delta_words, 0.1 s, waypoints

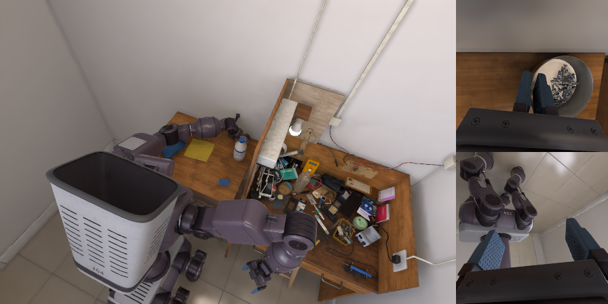R 199 1215 174, -43 87 -26, 37 -9 -93, 94. L 143 1132 993, 33 88 34, 84 -10 -54, 8. Camera 2006, 6 80 60, 100 -8 0

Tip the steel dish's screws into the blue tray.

R right 0 tipaway 0 L left 10 up 35 near 5 tipaway 0 close 8
